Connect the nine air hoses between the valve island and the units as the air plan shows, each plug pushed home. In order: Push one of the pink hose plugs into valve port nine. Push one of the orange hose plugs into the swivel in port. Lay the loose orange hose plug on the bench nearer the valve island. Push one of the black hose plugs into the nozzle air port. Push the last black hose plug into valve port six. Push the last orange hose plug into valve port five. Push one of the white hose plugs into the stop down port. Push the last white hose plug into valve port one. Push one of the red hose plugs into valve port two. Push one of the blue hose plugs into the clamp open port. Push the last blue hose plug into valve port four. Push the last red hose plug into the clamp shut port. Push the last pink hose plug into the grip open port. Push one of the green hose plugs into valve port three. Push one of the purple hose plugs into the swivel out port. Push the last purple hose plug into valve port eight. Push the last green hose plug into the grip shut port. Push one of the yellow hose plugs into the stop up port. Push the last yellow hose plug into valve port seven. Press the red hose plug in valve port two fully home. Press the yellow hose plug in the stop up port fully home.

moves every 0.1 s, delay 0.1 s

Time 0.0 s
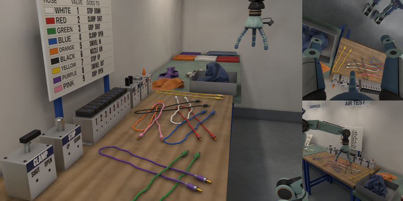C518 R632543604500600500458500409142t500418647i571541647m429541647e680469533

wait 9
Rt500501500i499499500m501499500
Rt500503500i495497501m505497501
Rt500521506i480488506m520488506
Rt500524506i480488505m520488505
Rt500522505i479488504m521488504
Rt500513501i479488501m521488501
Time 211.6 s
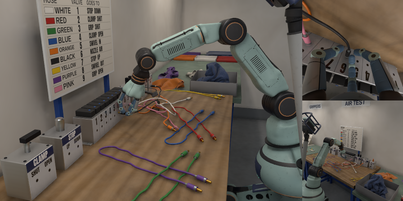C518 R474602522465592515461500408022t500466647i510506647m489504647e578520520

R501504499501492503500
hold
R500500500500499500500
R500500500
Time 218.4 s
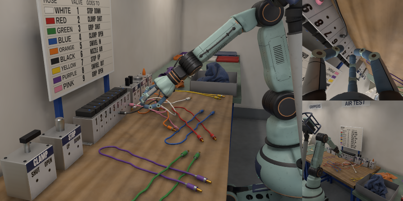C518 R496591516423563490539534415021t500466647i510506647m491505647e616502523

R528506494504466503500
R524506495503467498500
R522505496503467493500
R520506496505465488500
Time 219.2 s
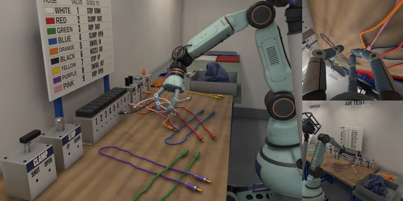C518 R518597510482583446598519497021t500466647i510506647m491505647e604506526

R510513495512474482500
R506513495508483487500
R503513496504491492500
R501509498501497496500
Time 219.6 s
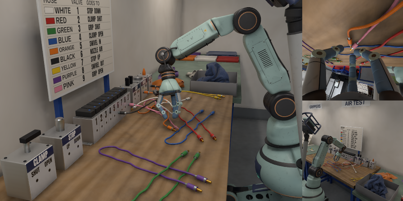C518 R523603508514589457597497524021t500466647i510506647m491505647e593511526

hold
hold
hold
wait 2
R500495500499504502500
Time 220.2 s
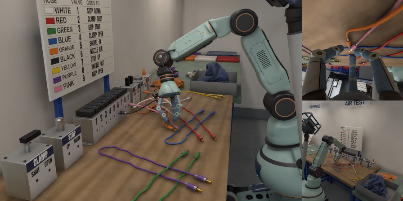C518 R523604508515589457597496525021t500466647i510506647m491505647e592511526

R501490500498510503500
R503489499495521503500
R503491498491532502500
R503493499489539501500
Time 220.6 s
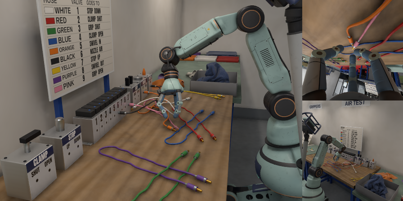C518 R523600507497585448600501495021t500466647i510506647m491505647e601507526

R502494498488541500500
R502495497488541498500
R502496497487541497500
R501497498486541497500
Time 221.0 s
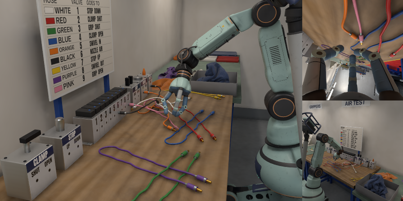C518 R523597506465576445578492438021t500466647i510506647m491505647e615502523

R500497498485540496500
R500497497484540495500
R500497497483539495500
R500497497482538494500
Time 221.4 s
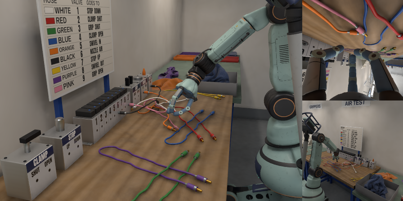C518 R522596505439567457529469410021t500466647i510506647m491505647e627500521

R499496498481537493500
R498496499480537492500
R497497499480536491500
R497498499479536491500
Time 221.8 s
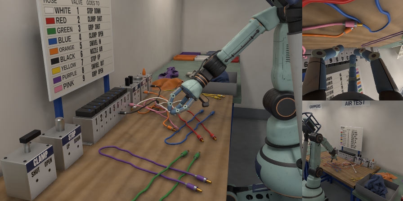C518 R521594505428565475475442422021t500466647i510506647m491505647e634500523

R498498499478535490500
R499498500480533491500
R498498500481531493500
R498499500481532495500
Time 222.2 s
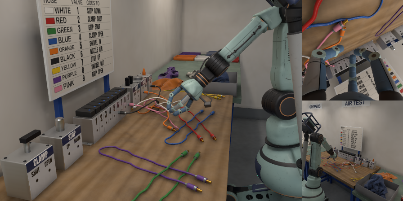C518 R521594506428569489440431460021t500466647i510506647m491505647e635500525

R497499501481535495500
R498499501480537494500
R498500500480538493500
R498500501481537492500
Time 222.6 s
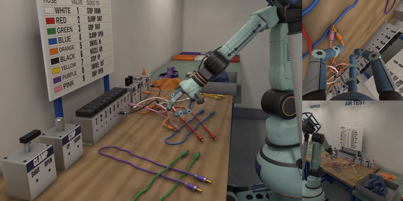C518 R520594507435575508428435525021t500466647i510506647m491505647e630500527

R498501501481537491500
R498501501482538490500
R498501501483538490500
R498502501484538489500
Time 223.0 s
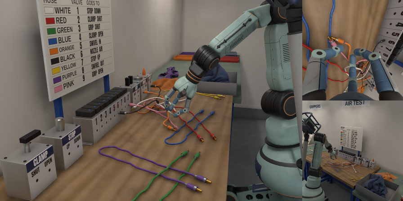C518 R520594507454587517450459576021t500466647i510506647m491505647e621501525

R499502502484538488500
R499503502484538488500
R499503501485538487500
R498503501485538485500
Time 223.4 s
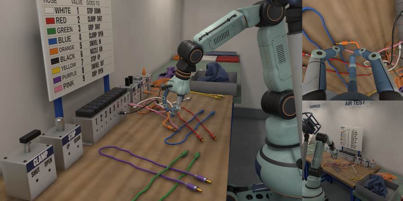C518 R521596508477596515491482598021t500466647i510506647m491505647e613503522

R498504502485537484500
R499506502486536483500
R499507502486536482500
R498509502486533481500
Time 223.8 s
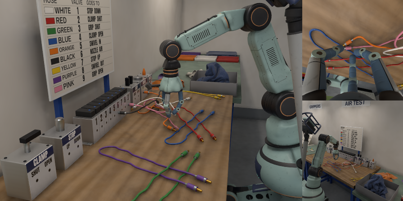C518 R521598508510599494550500587021t500466647i510506647m491505647e596508521

R499511502488528482500
R499513501491519486500
R499514501495509491500
R500511501499503495500
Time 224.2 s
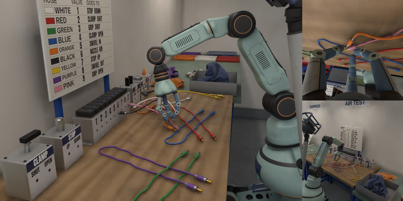C518 R521603508526593476573498568021t500466647i510506647m491505647e586514523

R501505500500501498500
hold
hold
hold
R500494499501497503500
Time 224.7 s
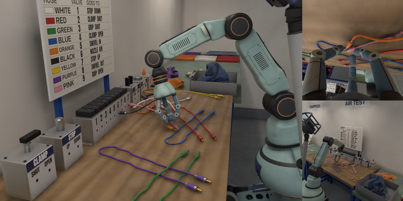C518 R521604508527593475573496568021t500466647i510506647m491505647e585515523

R500489499503492507500
R501488499507483513500
R501490498511475517500
R502492498513469519500
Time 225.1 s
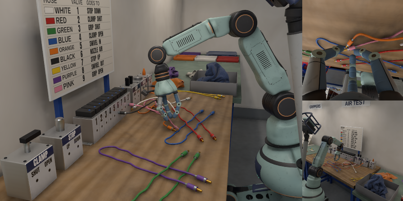C518 R521600508517598487560500580021t500466647i510506647m491505647e593510521

R501493498514466518500
R501494498514464517500
R501495498514464516500
R501496498514463515500
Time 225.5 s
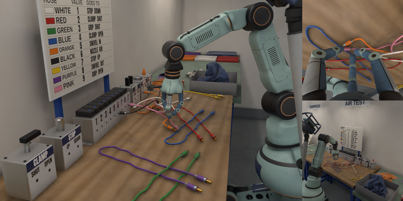C518 R521598508491599509513492599021t500466647i510506647m491505647e606504521

R501496498514463514500
R502497498515463513500
R502497498515463512500
R502497499515463511500
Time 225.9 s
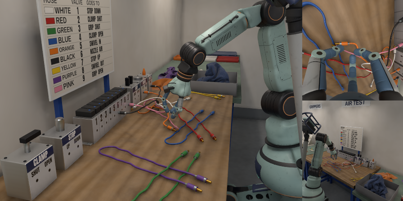C518 R520596507463591518463468587021t500466647i510506647m491505647e618502524

R501498499516463510500
R502498499517464510500
R502499499517464510500
R502499499517463509500
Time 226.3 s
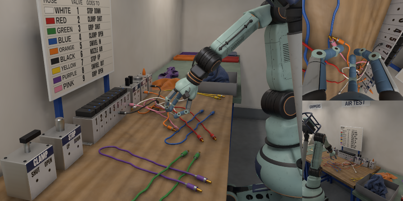C518 R520595506441580512432443546021t500466647i510506647m491505647e627500527

R502499499518464508500
R502499499519464507500
R502499499519466506500
R501499499515474505500
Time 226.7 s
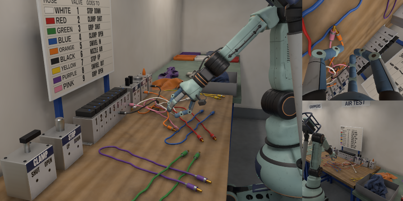C518 R521594505430571497430430488021t500466647i510506647m491505647e634500527

R501500499509484503500
R500500500506488502500
R500500500506489502500
R501500500507489502500
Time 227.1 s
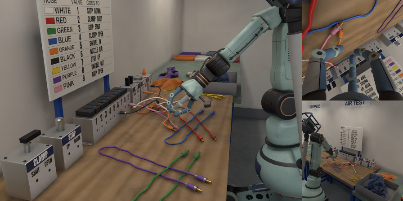C518 R521594505428568489440430461021t500466647i510506647m491505647e635500526

R501500500507488503500
R501500500509484504500
R501500500513479507500
R501501500515476508500
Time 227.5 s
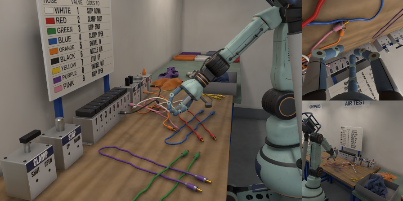C518 R521594505428567483451433444021t500466647i510506647m491505647e635500525

R501501501517472509500
R502501501519467510500
R502501501520465510500
R502502501520464509500
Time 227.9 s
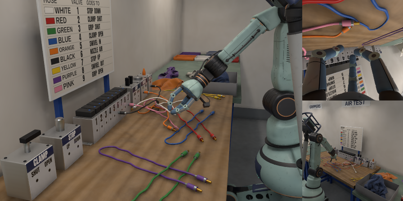C518 R522594504430563467497451413021t500466647i510506647m491505647e632500521

R501502501519463508500
R501502502518463507500
R500502502517462506500
R500503502515462505500
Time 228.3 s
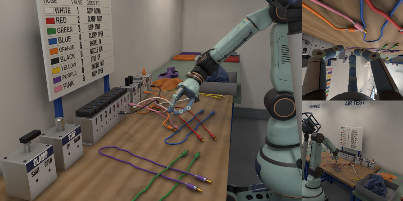C518 R523595504446568450550479416021t500466647i510506647m491505647e623500521

R499503503514461504500
R499503503513462504500
R498503503512461503500
R498503502512460502500
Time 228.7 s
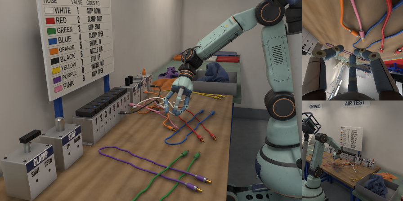C518 R524596505469576442586497450021t500466647i510506647m491505647e614502524

R497505502511460502500
R497506501510461501500
R497508501509464499500
R497510500508469497500
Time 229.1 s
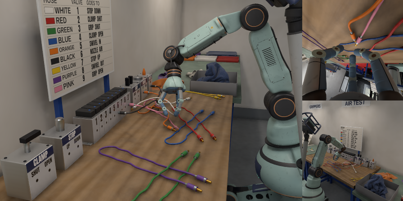C518 R523599506505586449599503515021t500466647i510506647m491505647e596509526

R498512499504481496500
R499512499501492497500
R500508500500498498500
hold
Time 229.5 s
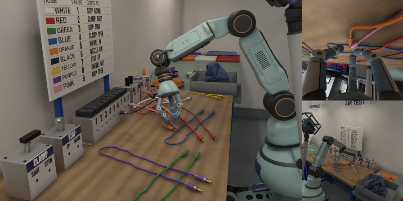C518 R523604506521588457592497538021t500466647i510506647m491505647e588513526

hold
hold
hold
R491503505501501501500
R484507510502501501500
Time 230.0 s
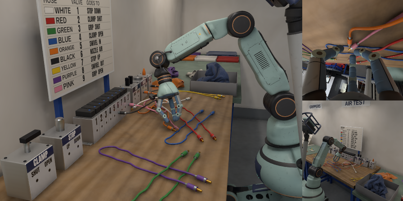C518 R523604507521588457592496538021t500466647i510506647m491505647e587514526

R488515508
R496520502
R500514500
R501507499
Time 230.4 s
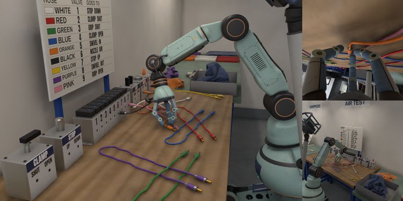C518 R519611509521588458593496537021t500466647i510506647m491505647e583517527

R503503497
R506500495
R507499494
R507500494
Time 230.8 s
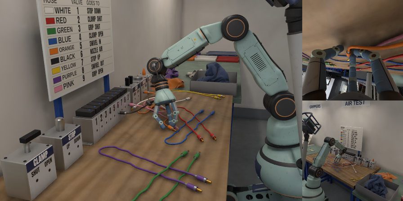C518 R520612508520589458593497537021t500466647i510506647m491505647e584516526

hold
R501500499
hold
hold
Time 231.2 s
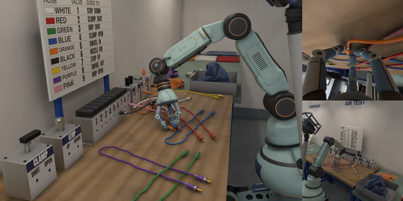C518 R522612506520589458593496537021t500466647i510506647m491505647e585515526

hold
hold
R501502499
R502503498
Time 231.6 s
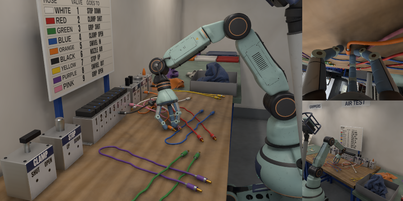C518 R522612506520589458593496537021t500466647i510506647m491505647e585515526

R501502498
Ri501500501
Ri502501502
Ri503501502
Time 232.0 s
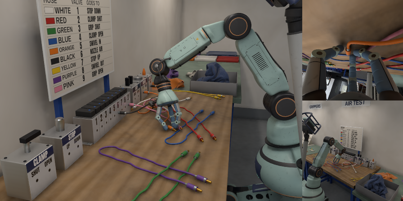C518 R522612506520589458593496537020t500466647i509506646m491505647e585515526

Ri505501503
Rt500507500i500499500
R501502499t500513500
R501503499t500513500
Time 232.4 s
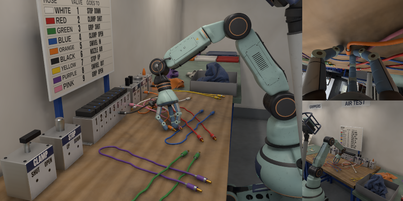C518 R522612506520589458593497537017t500470647i509505646m491505647e585515526

R501504499t500513500
R501506499t500504499i500499500m502499499
R501507500t500513494i485491491m517489490
R502509500t500524486i472483478m530481476
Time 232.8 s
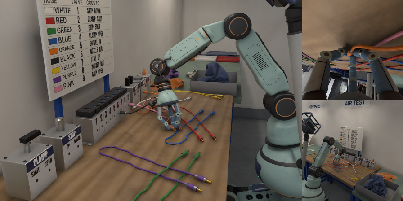C518 R522613505519589458593498537011t500479647i507505646m492506647e585515526

Rt500531481i466480467m535478466
hold
hold
hold
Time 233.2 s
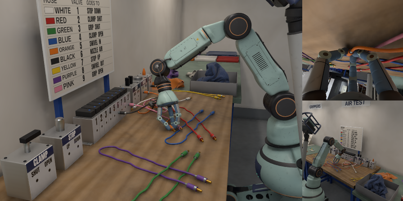C518 R522613505519589457593498537005t500481645i505503645m496504645e585515526

hold
R503503498501500499500
R503498496500500501500
R500490494493506507500
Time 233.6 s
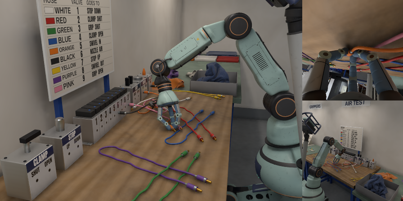C518 R522613505518589457593500537005t500481645i505503645m496504645e586514526

R497484495486513514500t500527484i469482471m531480470
R495485498484519519500t500523488i474484478m526483477
R493489499484524521500t500526486i471483474m529482473
R491492500487526521500t500523488i474484478m526483477
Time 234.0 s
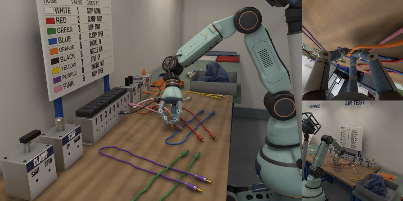C518 R519607502483577439595529509005t500481646i505503645m496504645e599508527

R491494500492525520500t500526486i471483474m529482473
R490495500497524517500t500529483i468481470m532480469
R489496500500523515500t500530482i467481468m533479467
R489496500503521512500
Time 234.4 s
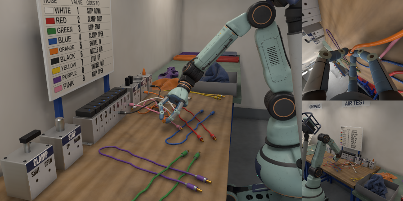C518 R514604503443563447581552475005t500481646i505503645m496504645e610504524

R488496501505520509500
R487496501505518505500
R487496500505517502500
R485495500505516499500
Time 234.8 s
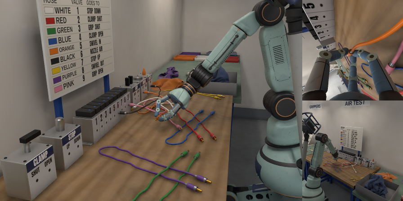C518 R508602504427560469568561458005t500481646i505503645m496504645e614502523

R483494501504516495500
R477493501500520488500
R472492502496523483500
R473493503493520483500
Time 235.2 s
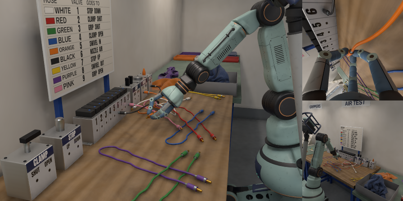C518 R499600505432572490562551440005t500481646i506503645m496504645e610503523

R477494503491515486500
R480495503488511487500t500527484i469482471m531481470
R480496503486508488500t500522488i474485479m525484478
R479497502483505490500t500521489i475485480m524484479
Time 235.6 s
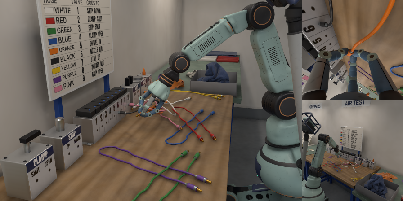C518 R491598506445583489559530425005t500481646i506503645m496504645e603506522

R477498501481503493500
R472499497482500496500t500522489
R470501494486501499500
R480503497492510501500t500523487i473485477m526483477
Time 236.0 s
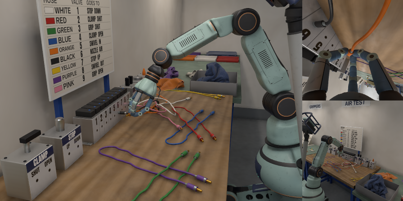C518 R479598504453582468558502419006t500480646i506503645m496504645e588513524

R492504502498519501500t500526485i470483473m529482473
R498502503500521500500t500529483i467482470m531480469
R498503503500521500500t500526485i470483473m528481473
R499504503500519500500t500525486i471483475m527482474
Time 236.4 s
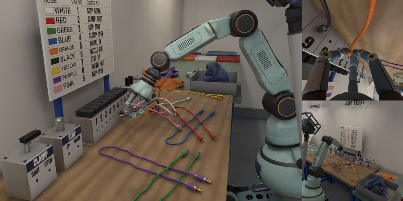C518 R476599506445581481532500405005t500480646i506503645m496504645e589512522

R499503502500517500500t500526485i470483473m528481473
R499503502500516500500t500525486i471484475m527482475
R499503503500515500500t500523489i474485479m525484479
R499503503500516500500t500522488m524484479
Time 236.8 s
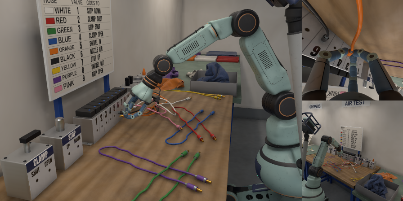C518 R476601507442581495509500400006t500480646i506503645m496504645e589512520

R498503503500517499500
R497504504500518499500t500525486i471484475m527482475
R497505505500520500500t500524487i472485477m526483477
R497507506500520500500t500522488i474486479m524484479
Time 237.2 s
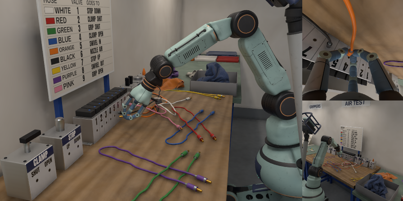C518 R475603510444582510482500402006t500480646i506503645m497504645e587514518

R496508506500519500500t500525486i471484475m527482475
R496507505500512500500t500524487i472485477m526483477
R497505502500505500500t500522488i474486479m524484479
R499502501t500525486i471484475m526482475
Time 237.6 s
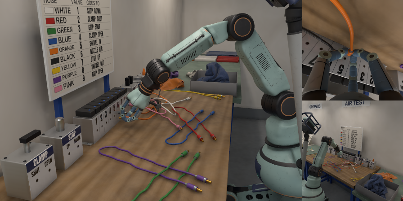C518 R473605512446582520465500406006t500480646i506503645m497504645e583516516

Rt500528484i468483471m529481471
Rt500530481i466481467m532479467
hold
hold
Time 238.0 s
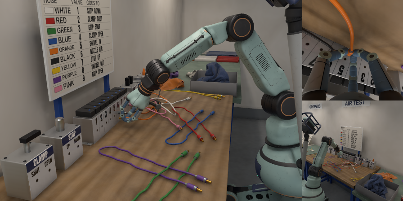C518 R473606512446582520465500406005t500480646i506503645m497504645e583516516

Rt500530482
hold
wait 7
R496496500500504500500
R492493500500507501500
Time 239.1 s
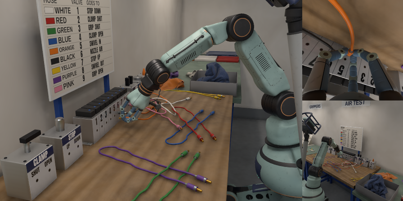C518 R473605512446582521464500407005t500481646i506503645m497504645e582516516

R492494500500506501500t500528484i468482471m529480471
R493497501t500529483i467482469m530480469
R494498502501502500500t500530482i466481467m531479467
R495500502
